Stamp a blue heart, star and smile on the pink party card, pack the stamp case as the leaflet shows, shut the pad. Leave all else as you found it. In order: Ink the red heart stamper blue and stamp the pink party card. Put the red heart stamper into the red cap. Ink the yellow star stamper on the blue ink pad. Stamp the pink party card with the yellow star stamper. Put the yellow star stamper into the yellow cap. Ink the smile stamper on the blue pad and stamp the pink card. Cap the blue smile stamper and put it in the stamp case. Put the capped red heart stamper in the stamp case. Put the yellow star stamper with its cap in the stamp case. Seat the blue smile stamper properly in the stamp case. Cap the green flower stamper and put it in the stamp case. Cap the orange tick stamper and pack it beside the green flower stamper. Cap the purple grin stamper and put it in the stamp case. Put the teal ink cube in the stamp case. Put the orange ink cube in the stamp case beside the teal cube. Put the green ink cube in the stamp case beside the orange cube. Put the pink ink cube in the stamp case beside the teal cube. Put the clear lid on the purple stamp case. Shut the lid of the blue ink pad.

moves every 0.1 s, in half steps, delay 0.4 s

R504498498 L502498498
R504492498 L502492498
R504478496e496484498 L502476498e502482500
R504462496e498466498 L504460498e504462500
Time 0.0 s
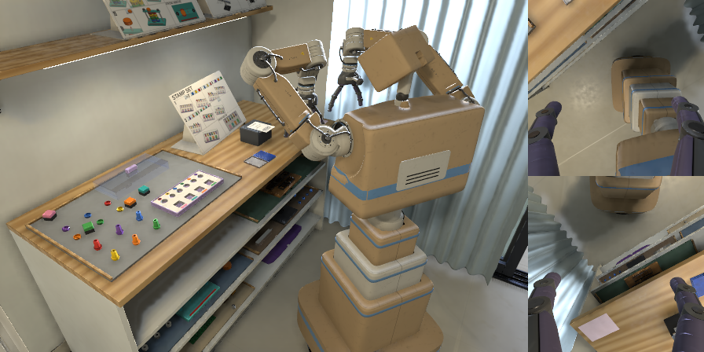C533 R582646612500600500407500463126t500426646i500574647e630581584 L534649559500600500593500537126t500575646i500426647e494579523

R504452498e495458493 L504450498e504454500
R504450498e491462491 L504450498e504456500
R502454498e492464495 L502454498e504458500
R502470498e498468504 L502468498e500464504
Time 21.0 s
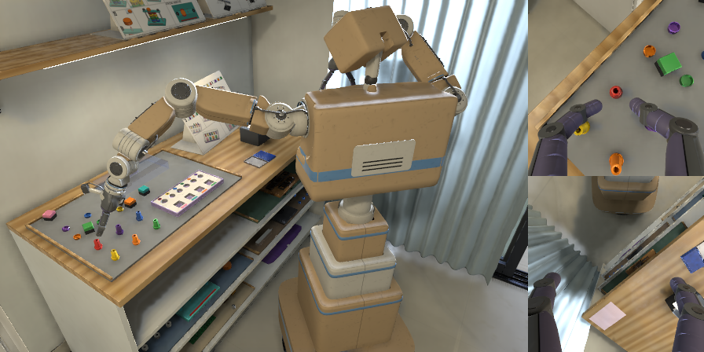C533 R572632613500600500402500481126t500426646i500574647e614567576 L369684468454588491480500598032t500524646i500476647e438597507

L486536495
L494534495
L500524498
L502516500
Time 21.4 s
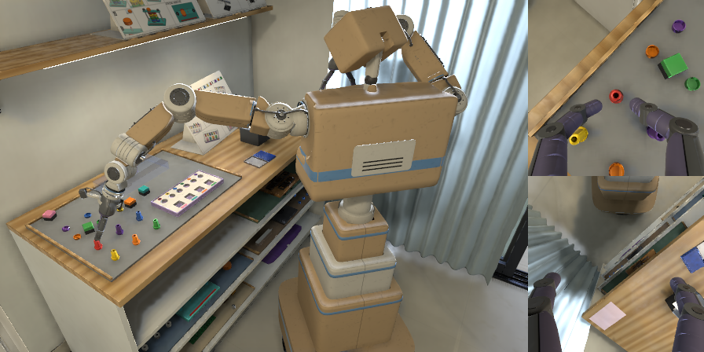C533 R572632613500600500402500481126t500426646i500574647e614567576 L365692467454588491480500598032t500524646i500476647e436603503

hold
L502500498
hold
hold
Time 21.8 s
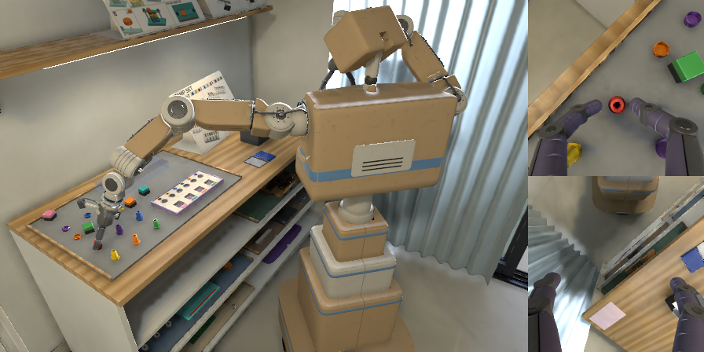C533 R572632613500600500402500481126t500426646i500574647e614567576 L364698466454588491480500598032t500524646i500476647e436607500

hold
Lt500495500i500505500
hold
Lt500495500i500505500
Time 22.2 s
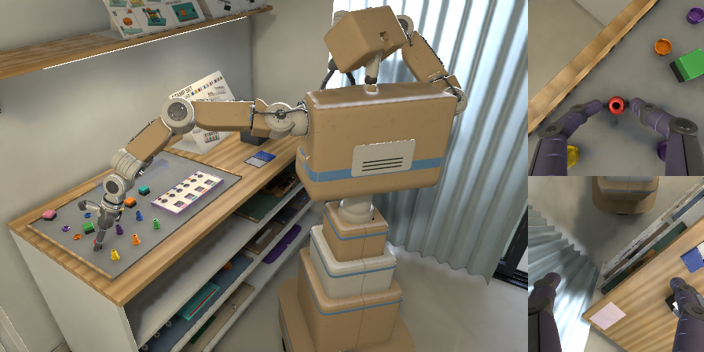C533 R572632613500600500402500481126t500426646i500574647e614567576 L364699466454588491480500598031t500524646i500476647e436607500

Lt500495500i500505500
Lt500495500i500505500
Lt500495500i500505500
Lt500495500i500505500
Lt500499499i500502499
Lt500493497i500510496
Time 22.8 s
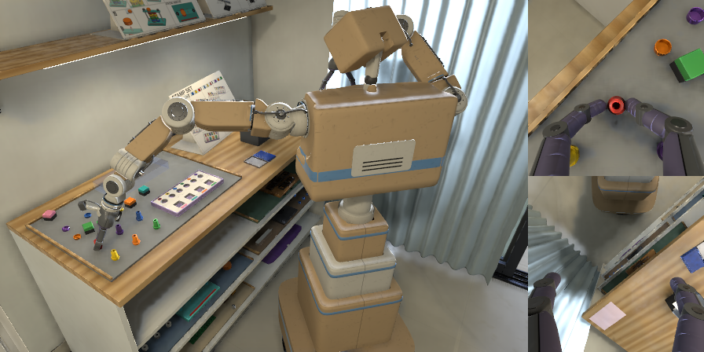C533 R572632613500600500402500481126t500426646i500574647e614567576 L364699466454588491480500598019t500517646i500482647e436607500

Lt500488494i500519491
Lt500484493i500524489
Li500523489
hold
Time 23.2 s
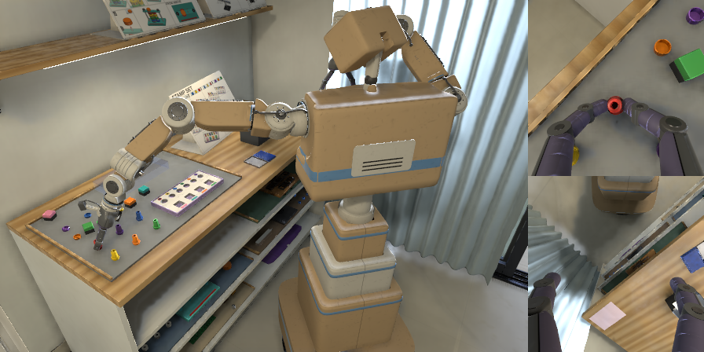C533 R572632613500600500402500481126t500426646i500574647e614567576 L364699466454588491480500598013t500515646i500485647e436607500

Li500522490
hold
L504492498
L504474500
L506456505
L518450522500510500500
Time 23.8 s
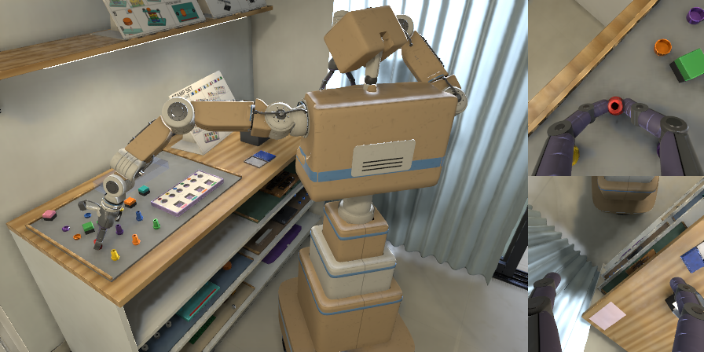C533 R572632613500600500402500481126t500426646i500574647e614567576 L364699466454588491480500598011t500514646i500486646e436607500

L531452545500520500500
L543468567500528498500
L552484580500532498500
L555494586500536500500e515468550
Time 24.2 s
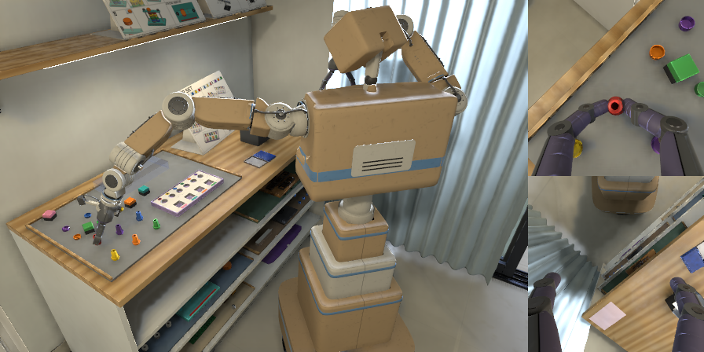C533 R572632613500600500402500481126t500426646i500574647e614567576 L366690470453588493485500599011t500514646i500486646e436602504

L557494588500536500500
L559494591500536498500
L559494589500538498500
L557494588502538498500
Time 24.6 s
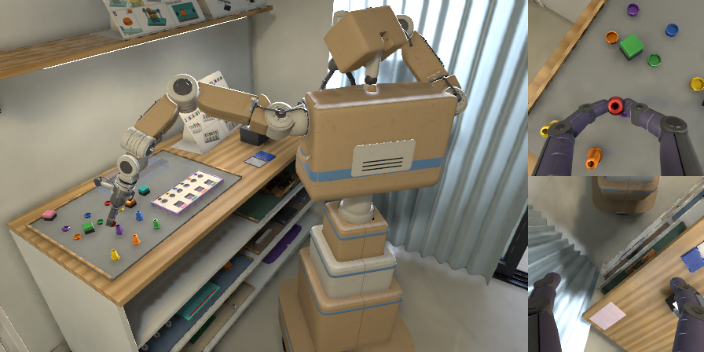C533 R572632613500600500402500481126t500426646i500574647e614567576 L375687485452588502506501600011t500514646i500486646e439594516

L555494588502538498500
L555494588500536498500e522482536
L557494588500536498500
L557492590500536498500
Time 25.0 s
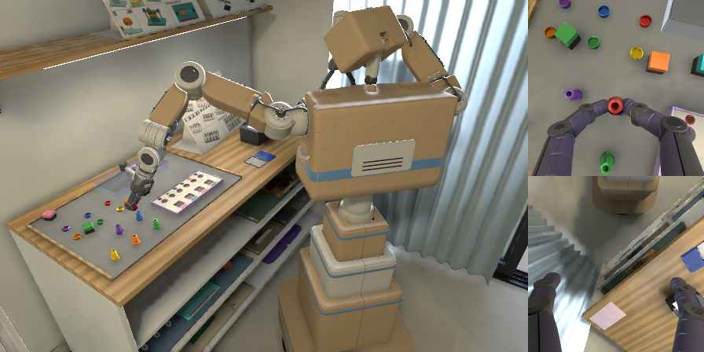C533 R572632613500600500402500481126t500426646i500574647e614567576 L388687505455588515533501595011t500514646i500486646e444588527

L555492586500536498500
L555492586502538498500
L555492588502536498500
L553492586500536500500
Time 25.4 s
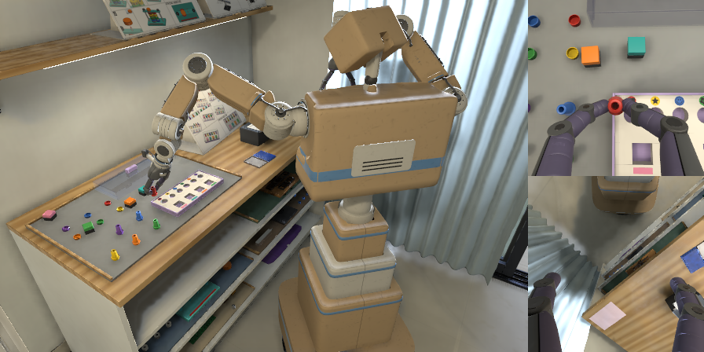C533 R572632613500600500402500481126t500426646i500574647e613567576 L400686525461588526557501583011t500514646i500486646e450584536

L550494580500534500500e531492531
L540494562502526498500
L530494543502518498500
L516496520
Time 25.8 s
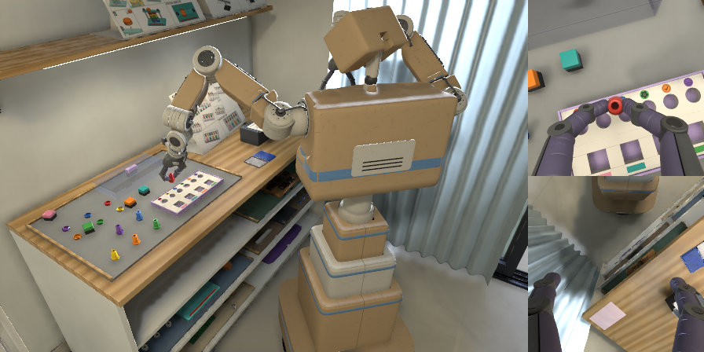C533 R572632613500600500402500481126t500426646i500574647e613567576 L412685545469588536577501564011t500514646i500486646e457582546

hold
L502496498
hold
hold
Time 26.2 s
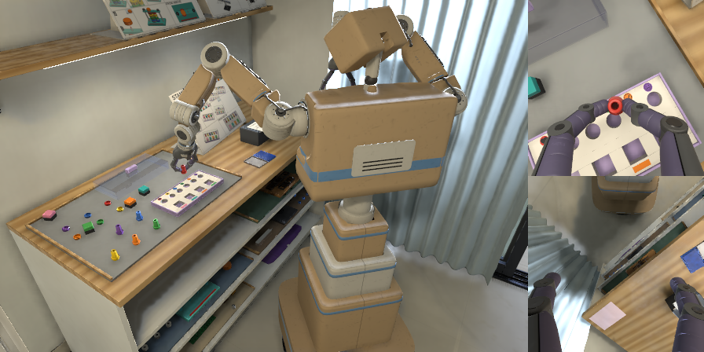C533 R572632613500600500402500481126t500426646i500574647e613567576 L418684555475588540585500552011t500514646i500486646e461581549

B502494498
B505484495
B508473491
B512463487
B514455485
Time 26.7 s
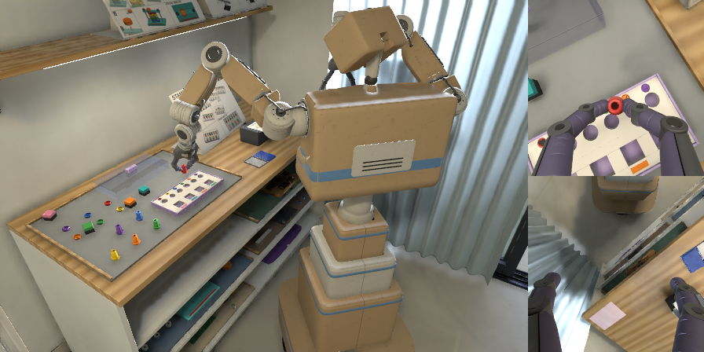C533 R573632613501600500402501481126t500426646i500574647e614567576 L418685556476588540585499552011t500514646i500486646e462581550

B516447483
B518441480
B518440479
B519438479
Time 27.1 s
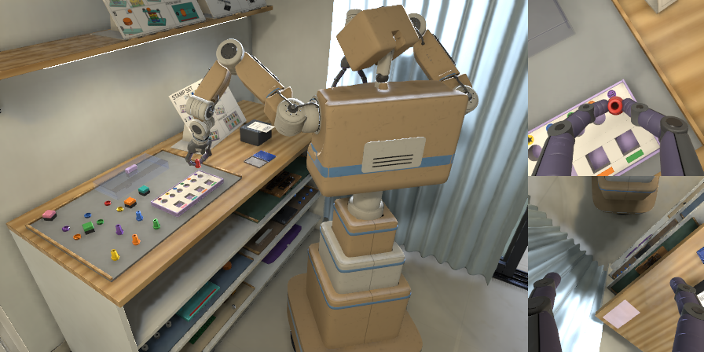C533 R591632622500600500401500485126t500426646i500574647e632567583 L435684569477588541587500549011t500514646i500486646e479580562

B519439480
B517443481
B515449483
B513456485
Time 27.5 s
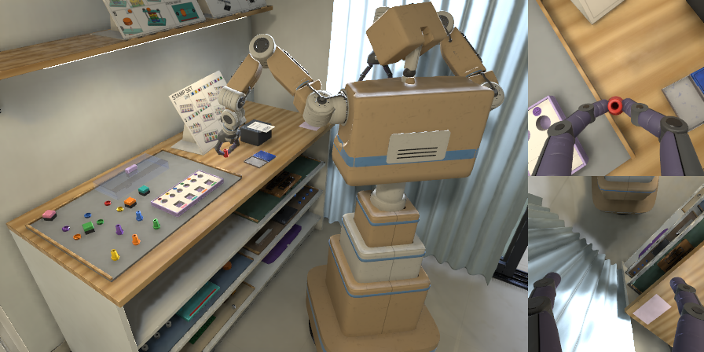C533 R627632634500600500400500492126t500426646i500574647e660567592 L467684593480588542590500543011t500514646i500486646e506581580

L500498496500502500500 B511465488
B508475492
L498498498 B504487496
hold
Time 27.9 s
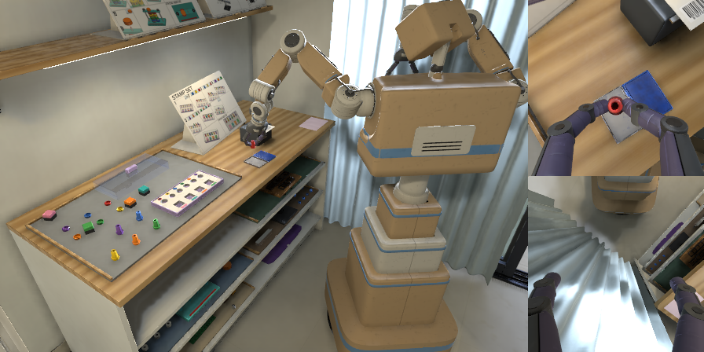C533 R653632641500600500400500497126t500426646i500574647e685567597 L491684608482588543592500538011t500514646i500486646e530581594

hold
hold
hold
hold
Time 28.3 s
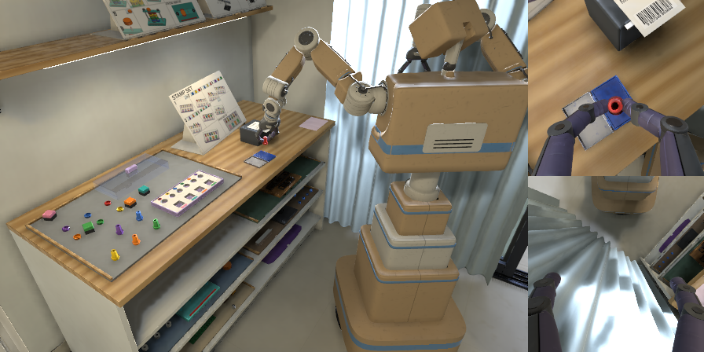C533 R659632643500600500400500498126t500426646i500574647e693567599 L497684612483588543593500537011t500514646i500486646e538581599

hold
hold
L500512500
L500528502500500502500
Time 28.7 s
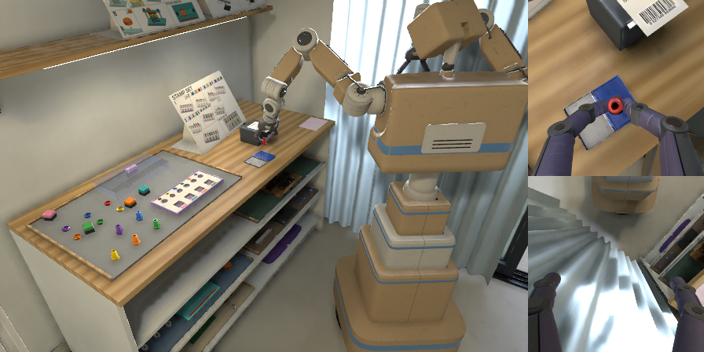C533 R658632643500600500400500498126t500426646i500574647e693567599 L497684612483588544593500537011t500514646i500486646e538581599

L502538502500500504500
L502540500500498504500
L500534498
L500526498
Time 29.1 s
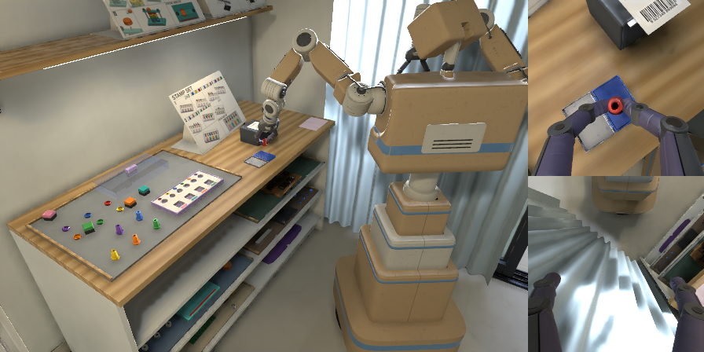C533 R658632643500600500400500498126t500426646i500574647e693567599 L496689612482588543593501537011t500514646i500486646e537584599

L502518498
L502512498
L502510498
L502506498
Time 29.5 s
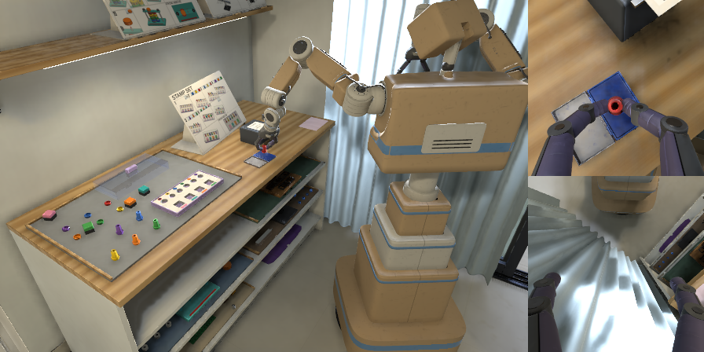C533 R658632643500600500400500498126t500426646i500574647e693567599 L496696612481588543593502537011t500514646i500486646e535590601

L502502498
hold
hold
hold
